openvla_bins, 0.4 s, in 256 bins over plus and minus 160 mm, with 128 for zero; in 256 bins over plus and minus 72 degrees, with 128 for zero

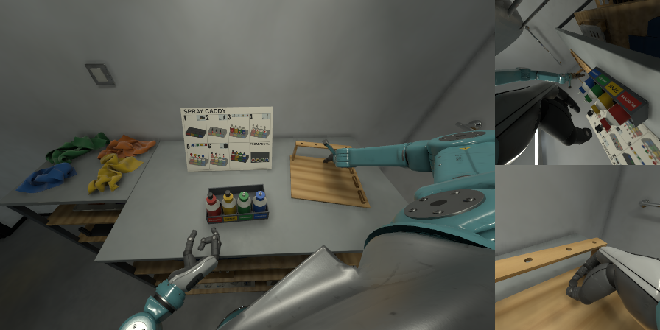R 390 -24 817, -25 25 94, 89 -33 32, 4, tips 16 34 124, 16 60 125, 7 45 63. L -124 194 477, -15 -63 76, -99 11 -11, 23, tips 15 -20 124, 15 -74 125, 6 -44 74. Base. Head -32 45. Camera 616, 0 -71 -70

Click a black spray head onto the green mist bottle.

97 112 81 128 114 114 0 128 128 128 128 128 128 128 128 128 128 128 128 128 128 128 62 128 128 128 128 128 128 128 128 128 128 128 128 128 128
